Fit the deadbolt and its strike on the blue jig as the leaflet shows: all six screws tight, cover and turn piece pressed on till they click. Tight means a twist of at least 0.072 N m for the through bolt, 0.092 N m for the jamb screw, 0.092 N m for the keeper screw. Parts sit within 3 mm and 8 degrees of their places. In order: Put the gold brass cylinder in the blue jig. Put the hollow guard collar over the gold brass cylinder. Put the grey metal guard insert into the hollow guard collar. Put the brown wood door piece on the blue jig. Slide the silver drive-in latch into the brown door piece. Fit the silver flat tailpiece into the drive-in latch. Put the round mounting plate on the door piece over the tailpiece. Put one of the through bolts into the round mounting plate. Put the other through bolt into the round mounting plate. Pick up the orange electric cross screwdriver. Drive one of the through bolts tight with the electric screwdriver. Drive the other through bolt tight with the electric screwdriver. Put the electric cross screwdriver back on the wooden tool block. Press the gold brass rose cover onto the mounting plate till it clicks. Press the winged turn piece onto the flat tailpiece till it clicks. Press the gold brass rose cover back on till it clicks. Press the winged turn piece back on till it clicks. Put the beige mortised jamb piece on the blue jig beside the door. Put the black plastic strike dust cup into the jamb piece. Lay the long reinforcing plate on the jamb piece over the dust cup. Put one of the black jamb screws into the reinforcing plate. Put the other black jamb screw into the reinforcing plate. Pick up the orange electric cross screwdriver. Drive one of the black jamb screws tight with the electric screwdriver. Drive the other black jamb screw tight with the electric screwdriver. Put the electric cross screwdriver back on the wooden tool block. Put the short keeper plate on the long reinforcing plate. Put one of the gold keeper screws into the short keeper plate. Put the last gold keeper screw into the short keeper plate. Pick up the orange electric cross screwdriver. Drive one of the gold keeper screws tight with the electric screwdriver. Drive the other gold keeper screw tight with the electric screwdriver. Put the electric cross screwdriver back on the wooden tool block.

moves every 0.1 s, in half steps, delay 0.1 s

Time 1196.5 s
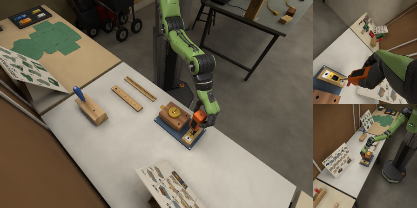C558 R547647324474595483560502420036t515520624i521571625m504571625r487571622e520608419

hold
Rt504537487
hold
hold
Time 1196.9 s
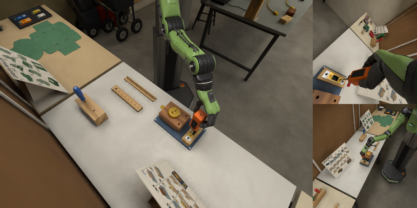C558 R547647324474595483561502421036t513520624i521570625m504571625r487572622e520608419

hold
hold
hold
hold
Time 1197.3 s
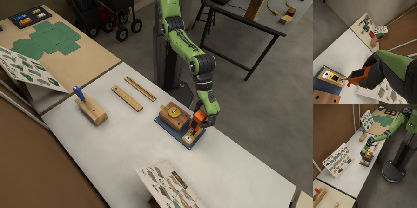C558 R547647324474595482561502421036t513520624i521570625m504571625r487572622e520608419

R496504499
Rt506537487i499480494
R495506497
hold
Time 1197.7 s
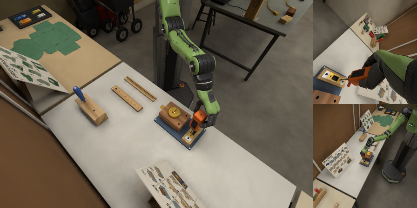C558 R547647324474595482561502421036t513520624i521570625m504571625r487572622e520608419

R495508497
R496510499
hold
hold
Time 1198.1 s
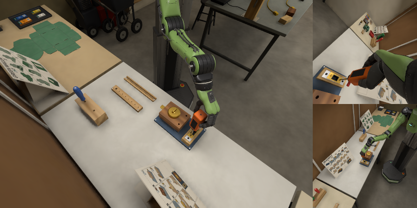C558 R546647324474595482561502420036t515520624i521571625m504571625r487571621e520608419

hold
hold
hold
R497510499
